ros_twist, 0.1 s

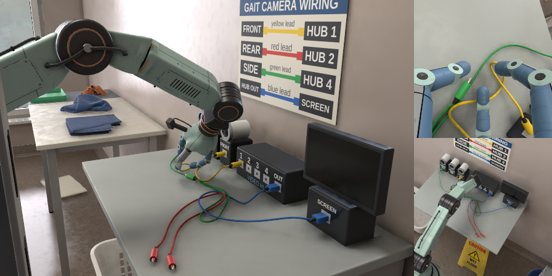R 594 138 49, -16 62 -77, 86 47 20, 36, tips 0 -26 146, 22 13 146, -22 13 146. Base. Camera 166 -791 427, 45 84 -29, 88 -47 0

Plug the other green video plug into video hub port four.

twist: {linear: {x: 0.014, y: -0.034, z: -0.047}, angular: {x: -0.11, y: -0.02, z: 0.11}}
gripper: {position: 0.036}
thumb: {thumb_x: 0.000, thumb_y: 0.000, thumb_z: 0.000}
index: {index_x: 0.000, index_y: 0.000, index_z: 0.000}
middle: {middle_x: 0.000, middle_y: 0.000, middle_z: 0.000}
cmd_vel: {linear: {x: 0.000, y: 0.000}, angular: {z: 0.00}}
